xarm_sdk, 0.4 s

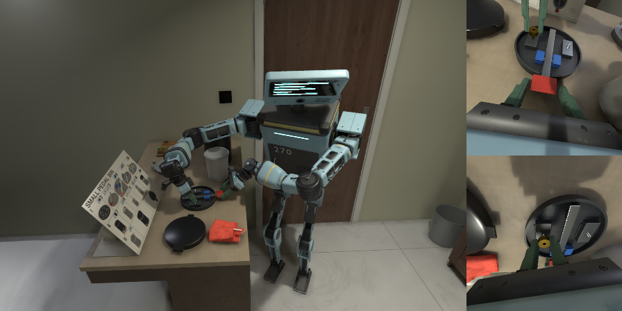R 490 -360 939, -29 23 -93, -64 -77 1, 22. L 365 -271 921, 45 -62 -64, -81 -58 0, 60. Base. Camera 1295 359 1773, -75 -44 -50, -49 87 -5
right.set_servo_cartesian([490.3, -359.6, 939.0, 179.7, 21.8, -40.1])
right.set_gripper_position(171)
left.set_servo_cartesian([364.7, -271.3, 920.7, -179.9, -50.2, -54.6])
left.set_gripper_position(463)
base.move(0.0, 0.0, 0.0)

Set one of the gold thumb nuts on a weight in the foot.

right.set_servo_cartesian([491.1, -359.3, 937.4, 179.6, 21.8, -40.1])
right.set_gripper_position(0)
left.set_servo_cartesian([364.6, -271.0, 917.5, -179.8, -50.2, -54.6])
base.move(0.1, 0.0, 0.0)
